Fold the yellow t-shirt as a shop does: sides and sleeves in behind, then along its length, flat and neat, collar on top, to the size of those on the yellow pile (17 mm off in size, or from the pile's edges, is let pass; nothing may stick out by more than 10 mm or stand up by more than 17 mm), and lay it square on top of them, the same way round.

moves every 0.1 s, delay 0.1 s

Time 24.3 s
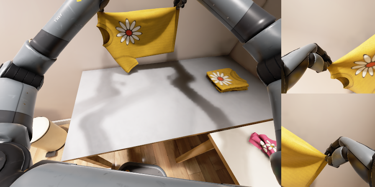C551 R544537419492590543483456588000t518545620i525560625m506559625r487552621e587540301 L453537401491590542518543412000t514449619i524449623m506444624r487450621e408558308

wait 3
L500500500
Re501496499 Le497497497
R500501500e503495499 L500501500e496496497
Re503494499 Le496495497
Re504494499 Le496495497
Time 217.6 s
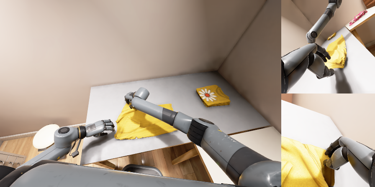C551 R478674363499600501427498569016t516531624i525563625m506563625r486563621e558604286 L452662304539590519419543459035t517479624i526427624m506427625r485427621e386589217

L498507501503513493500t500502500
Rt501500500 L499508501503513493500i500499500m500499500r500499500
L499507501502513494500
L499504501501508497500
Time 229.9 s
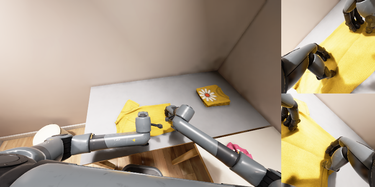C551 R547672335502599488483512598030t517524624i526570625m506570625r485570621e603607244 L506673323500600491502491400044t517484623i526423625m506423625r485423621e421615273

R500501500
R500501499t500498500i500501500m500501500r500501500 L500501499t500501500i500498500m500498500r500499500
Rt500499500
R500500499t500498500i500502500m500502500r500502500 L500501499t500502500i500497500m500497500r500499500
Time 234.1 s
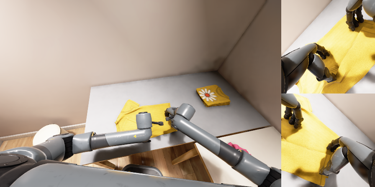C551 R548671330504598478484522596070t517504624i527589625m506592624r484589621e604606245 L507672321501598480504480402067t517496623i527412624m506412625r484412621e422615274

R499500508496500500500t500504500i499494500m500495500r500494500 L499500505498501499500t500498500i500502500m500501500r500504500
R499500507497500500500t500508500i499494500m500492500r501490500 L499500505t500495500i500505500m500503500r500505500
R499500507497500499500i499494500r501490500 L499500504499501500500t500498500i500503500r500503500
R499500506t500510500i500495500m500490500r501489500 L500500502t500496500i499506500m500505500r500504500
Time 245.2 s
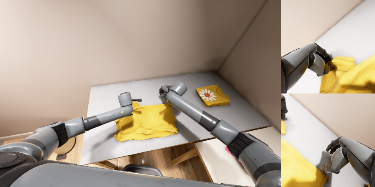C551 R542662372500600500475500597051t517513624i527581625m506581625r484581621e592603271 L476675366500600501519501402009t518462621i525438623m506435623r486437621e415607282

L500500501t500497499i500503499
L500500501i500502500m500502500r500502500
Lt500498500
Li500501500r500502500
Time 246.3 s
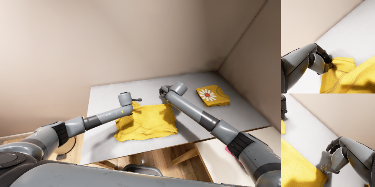C551 R542662372500600500475500597051t517513624i527581625m506581625r484581621e592603271 L476675366500600501519501402000t517458621i524442623m506441623r487443621e415607282

L500491499501500500500m500502500r500502500
L500489498
L500488497t501496499i500504499r500502500
L500486497t501495499m500501500
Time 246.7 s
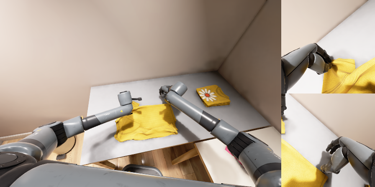C551 R542662372500600500475500597051t517513624i527581625m506581625r484581621e592603271 L476671366500600502519502402000t518457621i524443624m506443623r487445621e414606282

L500483495501500500500i500505499
L501481493m500502499e492495500
L501479491t501494498i500506498r500501500
L501478490500500501500m500502500r500502500
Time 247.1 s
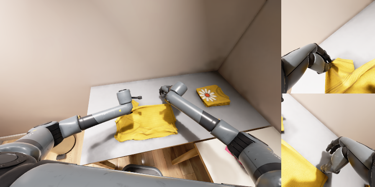C551 R542662372500600500475500597051t517513624i527581625m506581625r484581621e592603271 L476663364500600503519503402000t517457622i524443624m506444623r487446621e411605281

L500478489501500501500
L500478489
L500480489
L501482489500500500500i499506498
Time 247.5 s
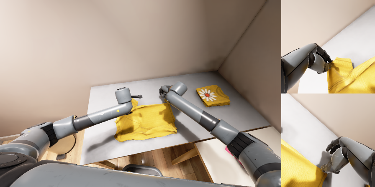C551 R542662372500600500475500597051t517513624i527581625m506581625r484581621e592603271 L476653359499600504519504402000t517457622i524443624m506445624r487448621e407603280

L501484489501500500500
L501485488
L501485487501500501500
L501486486e495497499
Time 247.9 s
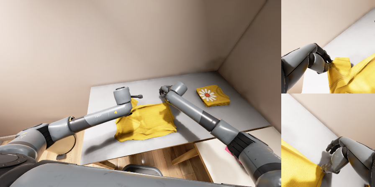C551 R542662372500600500475500597051t517513624i527581625m506581625r484581621e592603271 L477646354499600506519506402000t517457622i524443624m506445624r487448621e405603278

L501487486501500500500e494497498
L501487485501500500500e495498497
L502488484501500501500
L502489483501500501500
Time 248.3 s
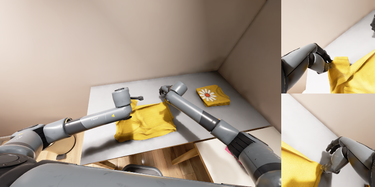C551 R542662372500600500475500597051t517513624i527581625m506581625r484581621e592603271 L477640348499600508519508402000t517457622i524443624m506445624r487448621e403602277

L501489482501500500500
L501490483501500500500
L501495490
L500499497
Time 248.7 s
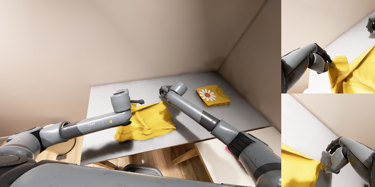C551 R542662372500600500475500597051t517513624i527581625m506581625r484581621e592603271 L478636341499600509520510402000t517457622i524443624m506445624r487448621e401602275

hold
L500500500
hold
hold
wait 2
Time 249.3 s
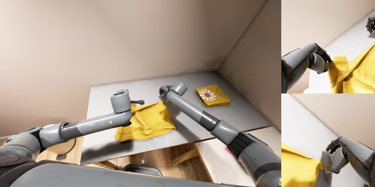C551 R542662372500600500475500597051t517513624i527581625m506581625r484581621e592603271 L478636341498600509520509402000t517457622i524443624m506445624r487448621e401602274

hold
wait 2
R500503493501498500500t500504500i500496500m500496500r500497500 L500501500
R500507485501497500500i500498500m500499500r500494500 L500502501
R501509483501496500500t500502500m500498500r500498500 L501502501
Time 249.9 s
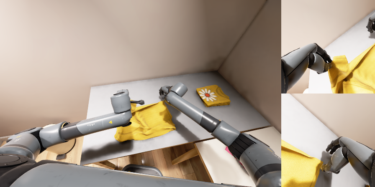C551 R542663370500600500473500596048t517514624i526579625m506579625r485579621e593603270 L478636341498600509520509402000t517457622i524443624m506445624r487448621e401602274

R501509486t500504500i500495500m500495500r500495500 L501502502
R500510489500498500500t500504500r500496500 L500502502
R500510492500498500500t500504500m500495500r500495500 L499502502
R500510495t500504500i500496500m500497500 L499503502
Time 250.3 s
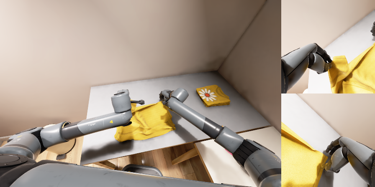C551 R542667365500600501470499595039t517519624i526574625m506574625r485573621e595605265 L478637342499600509519509402000t517457622i524443624m506445624r487448621e402602275

R499510498i500498500m500499500 L500503502
R499510499t500501500m500498500 L501502501
R499510499t500503500i500499500 L501502501501500500500
R499508499t501508498i500495499m500497499 L500502501
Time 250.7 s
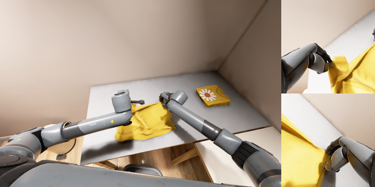C551 R542671364500600501469499595034t517521624i526572625m506572625r485572621e594606264 L478638342498600509520509402000t517457622i524443624m506445624r487448621e402603275

R499506499t500501500i500499500m500499500 L500502502
R500504500500499500500m500501500 L500502502
R501503500 L500502501
R501502500500500500500m500501500 L500502501
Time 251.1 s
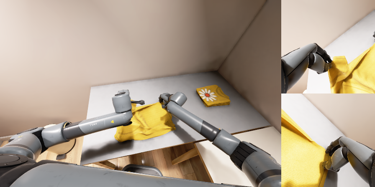C551 R541674364500600501468499595030t517524623i526570624m506571624r485572621e593607264 L478639343498599510519510402000t517457622i524443624m506445624r487448621e402603275

hold
hold
Rt500498500
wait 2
Ri500501500
Rt500501500i500499500r500496500
R501501498t500506499i500497500m500499500r501494500
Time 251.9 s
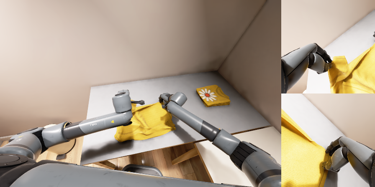C551 R541674364500600501468499595032t517523623i526571624m506571624r485572621e593607264 L478640343498599510520510402000t517457622i524443624m506445624r487448621e402603275

R501500497t501511498i500494499m500497499
R501500497t501512497i499493498m500496499
R501501498t501510498r500498500
R500500498i500496499m500497500r500498500
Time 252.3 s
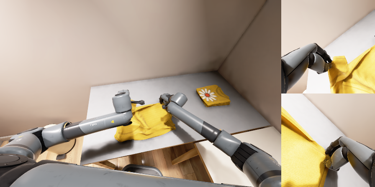C551 R542674363500600501468499595016t518533621i525564623m506568623r486566621e594607263 L478640343498599510520510402000t517457622i524443624m506445624r487448621e402603275

R500500498
R501500498t500502500i500498500m500498500r500498500
R501500498t500503500i500498500m500498500r500498500
R501500498i500497500m500498500r500497500
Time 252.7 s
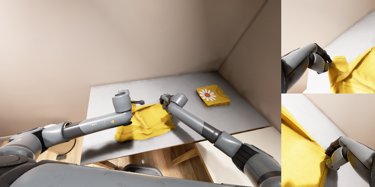C551 R542674362500600501468499595009t518538621i525562623m506565623r486563621e594607262 L478640343498599510520510402000t517457622i524443624m506445624r487448621e402603275

R501500497t500503499m500498500
Ri500497500m500497500r500497500
R500500498t500503500
Rt500502500i500498500m500498500r500498500
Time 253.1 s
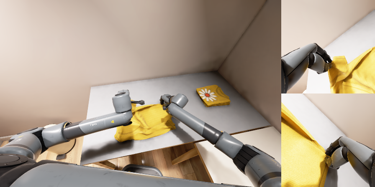C551 R542674361500600501468499595004t518541620i525559623m506563623r486560621e595607262 L478640343498599510520510402000t517457622i524443624m506445624r487448621e402603275

R501500499t500502500i500498500m500498500r500498500
R501500499t500503500i500497500m500497500r500498500
Rt500503499r500498500
Ri500496499r500498500
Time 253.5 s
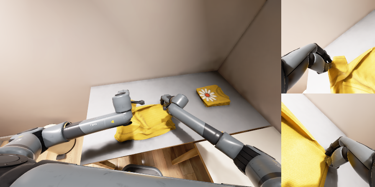C551 R542674360500600501468499595001t518542621i525558623m506560624r486558621e595607261 L478640343498599510520510402000t517457622i524443624m506445624r487448621e402603275

Rt500504499i500495499m500497500r500498500
hold
R501497500 L500501499
R502494499501501500500t501506498i500495498m500498499r500498500 L501503499
R503493499m500498499 L502504499
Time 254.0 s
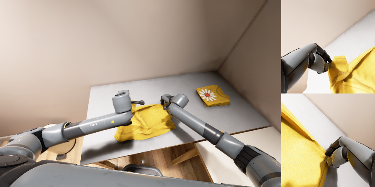C551 R543673360500600501469499595000t518542621i524557624m506558624r487556621e596607261 L478640343498599510519510402000t517457622i524443624m506445624r487448621e402603274

R504494499500501500500 L502504499
R504495500500501500500 L502505499
R504497500500502501500 L501505500
R504498499 L501504500
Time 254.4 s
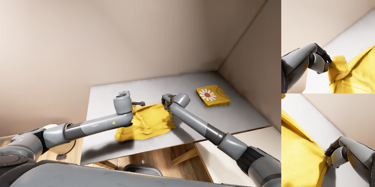C551 R544671360500600502470498596000t518542621i524557624m506557623r487554621e597607260 L479642343498599510519510402000t517457622i524443624m506445624r487448621e403604274

R505498498501501500500 L501504499
R506499498501502500500 L502505499
R506499499501502500500 L502505499
R505498499501502500500 L501504499
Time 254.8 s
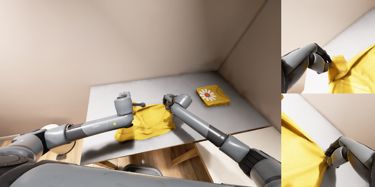C551 R547670359499600503473497596000t518542621i524557624m506557623r487554621e598607258 L480644343498599510519510402000t517457622i524443624m506445624r487448621e403604274

R506498499500502500500 L501504500
R507499498500502500500 L501504500
R507500498501502500500 L501504499
R507500498501502500500 L501504499e500499502
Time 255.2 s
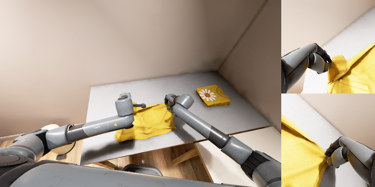C551 R549670359499600503476496597000t518542621i524557624m506557623r487554621e599607257 L480646342498599510520510402000t517457622i524443624m506445624r487448621e404605274

R508499498501502500500 L502504499
R508499498500503500500 L502504499
R508500498500503500500 L502504499
R505500498 L501503500
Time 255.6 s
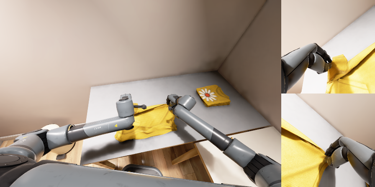C551 R553669358499600504480496598000t518542621i524557624m506557623r487554621e600607254 L481648342498599510519510402000t517457622i524443624m506445624r487448621e404605274

Re503497500 L500501500
hold
hold
R500500500
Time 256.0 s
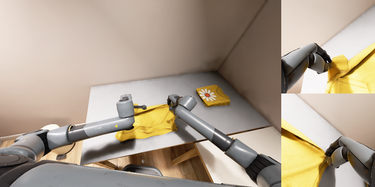C551 R554670358499600505480495598000t518542621i524557624m506557623r487554621e601606254 L481648342498599510519510402000t517457622i524443624m506445624r487448621e404605274

hold
R501499499502500500500 L500500497501500500500
R501499498504500501500 L501501491503500501500
R501499496506500502500 L502502487504500501500
R501498496507500501500 L503503486504500501500
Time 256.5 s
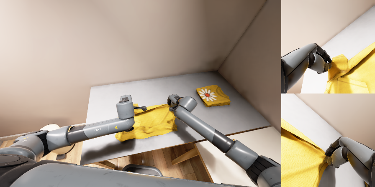C551 R554669358499600507480493598000t518542621i524557624m506557623r487554621e601607252 L481648340498599512519512403000t517457622i524443624m506445624r487448621e404605272

R501498496507500501500 L503503487505500501500
R500499496507500501500 L503504487505500501500
R500500496506500502500 L502505488505500501500
R500500496506500502500 L502506487505500501500
